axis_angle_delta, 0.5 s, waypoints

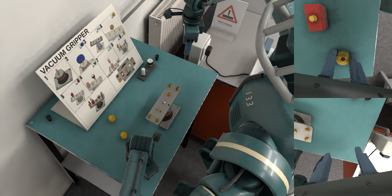R 416 -170 203, 0 0 -100, 57 -82 0, 50. L 300 270 17, -1 0 -100, -98 20 1, 27. Base. Camera 121 498 892, 33 -46 -82, -81 -59 1

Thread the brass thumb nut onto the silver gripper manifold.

right position: 0.0 0.0 0.0
left position: 0.5 -1.5 5.7; rotation: -0.04 0.18 0.98 0.1; gripper: 2.2
